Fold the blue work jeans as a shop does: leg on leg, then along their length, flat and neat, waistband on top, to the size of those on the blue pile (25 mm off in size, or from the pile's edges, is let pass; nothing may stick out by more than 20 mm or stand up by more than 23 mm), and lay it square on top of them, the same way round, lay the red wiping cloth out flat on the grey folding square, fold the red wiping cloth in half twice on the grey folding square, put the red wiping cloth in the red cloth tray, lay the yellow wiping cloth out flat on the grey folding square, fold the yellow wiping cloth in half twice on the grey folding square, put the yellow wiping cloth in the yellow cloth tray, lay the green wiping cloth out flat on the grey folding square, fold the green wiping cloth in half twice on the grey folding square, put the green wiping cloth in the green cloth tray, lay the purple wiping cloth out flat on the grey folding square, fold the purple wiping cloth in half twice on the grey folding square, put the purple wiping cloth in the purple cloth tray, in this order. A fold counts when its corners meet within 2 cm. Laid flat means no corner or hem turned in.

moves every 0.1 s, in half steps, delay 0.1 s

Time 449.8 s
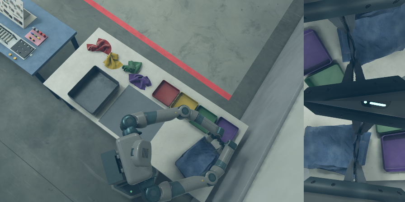C570 R661999321483599496577516562007e615922262 L641999345486599493423485438007e574920382

hold
hold
R494500500 L497500500
R496504502 L499504501
R497512503 L500510503
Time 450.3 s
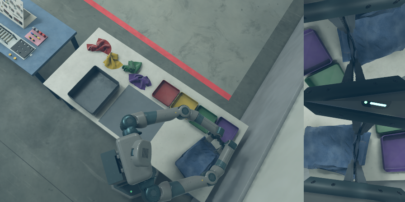C570 R661999321483599496577516562007e615922263 L641999345486599493423485438007e574920382

R499516504501500499500 L500514506
R502520504 L502518507501500499500
R502520504 L502520507
R502518504501500499500 L503518506503500497500
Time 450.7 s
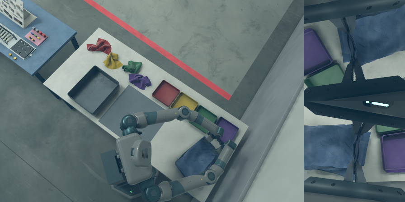C570 R661999322484599496577515562007e614924264 L642999346486599493423485438007e574922380

R500514506501500499513 L503514506501500499513
R499508504 L502510504
R499504501500500497520 L500504503501500499514
R500500500 L500500503
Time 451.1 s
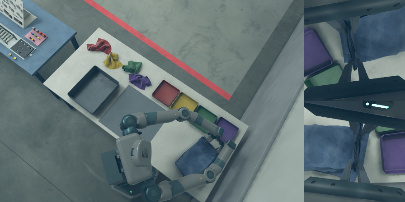C570 R662999323484599497577514562032e613925267 L643999347487599494423486438033e574924378

R499498501500500497513 L500496503501500499512
R499494501501500499500 L502494504501500499500
R500492503503500497512 L502492504503500497513
R500490503 L500492506
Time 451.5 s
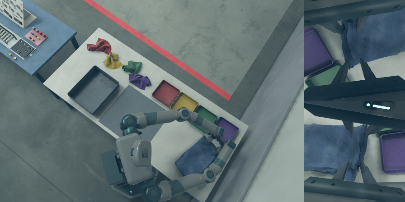C570 R663999323485599497577513562057e613926267 L643999347487599495423487438057e574924378

R500492503503500497512 L500492506503500497512
R500492503503500497500 L499492504503500497500
hold
R500494500 L499494501
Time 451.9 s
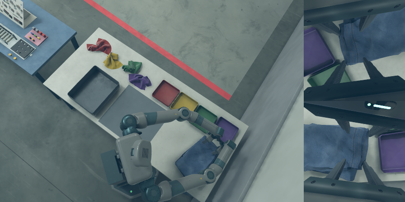C570 R663999324487599499577511562070e614925266 L644999348489599496422489438070e574923379

hold
hold
hold
hold
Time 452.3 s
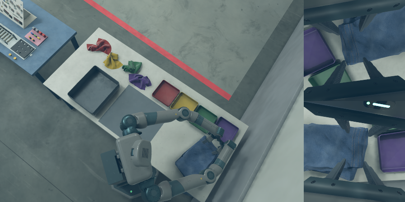C570 R664999324487599499577511563070e614925266 L644999348489599496422489438070e574923379

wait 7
R494496486503500497500 L492498488501498496500e505496494
R490498472504498496500 L489500474503498494500
R488500451507496493500e520494416 L484502453505494491500
R486502438508494491500 L482502437508494491500
R486504436508492491500 L480504433508492491500
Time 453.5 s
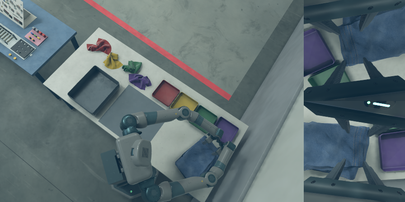C570 R663999321489599500577508563070e615925259 L643999345492600498423492437070e574921380

R486506444507494493500 L482506437507494493500
R488514462 L484514458
R492520479503498497500 L489520479
R495528493 L494528495
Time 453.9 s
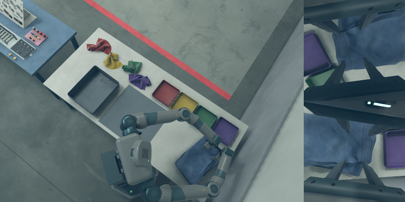C570 R662999312494600504575502566070e617924243 L641999335496600502425498434070e575921377

R497534497 L497532500
R497532500 L496532499
R497528500 L494530497
R497524500500500500500 L496524499
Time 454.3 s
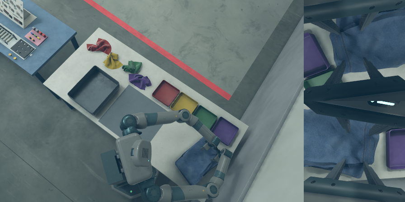C570 R661999311494600504575502566070e617927243 L641999334496600502425498434070e575925375

R497522500 L496522499
R496520502 L496518502
R496516502 L496516502
R496510502 L497512503
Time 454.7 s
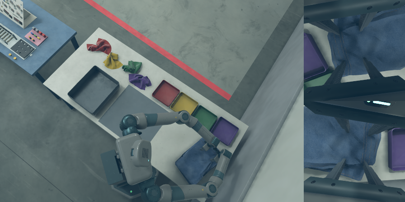C570 R661999311494600504575502566070e616929244 L640999334496600502425498434070e574927374

R496506502
hold
hold
R496498502 L497500503
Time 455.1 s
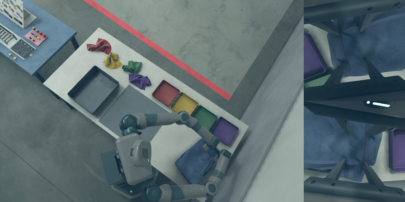C570 R661999311494600504575502566070e615930245 L641999334496600502425498434070e574928373

R496494502 L497494503
R496484502 L496484502
R496472502 L494474503
R496460502 L496462502e506476511
R497448500e510472495 L496450502
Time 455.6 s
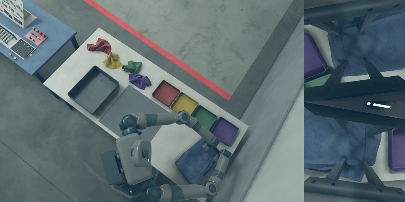C570 R661999311494600504575502566070e616929244 L641999334496600502425498434070e574927374

R496436499 L496438499
R494428497 L496428499
R493430499 L494432497
R493442502 L494440500
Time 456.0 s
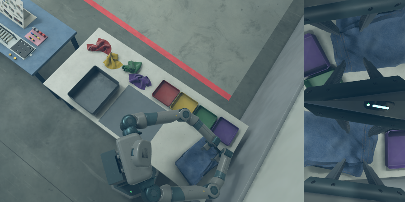C570 R661999311494600504575501566070e617924241 L640999334496600502425498434070e575921377

R496460502 L494460500
hold
hold
hold
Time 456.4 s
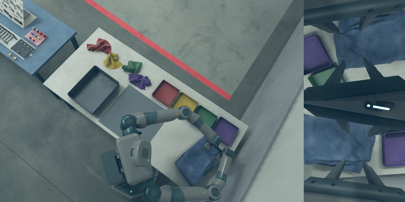C570 R661999311494600504575502566070e618921239 L640999334496600502425498434070e575917380

hold
hold
hold
R499498501
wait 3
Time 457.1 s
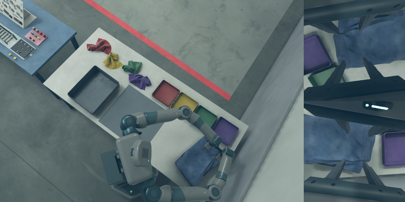C570 R661999311494600504575502566070e618921239 L640999334496600502425498434070e575917380

R496498502
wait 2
B497498500
B487493500
B473486500
B460479499
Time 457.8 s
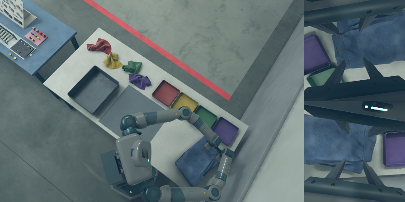C570 R659999310493600504575502566070e617921238 L638999332496600501425497434070e574917378

B452474499
B449472499
B451473499
B459477499
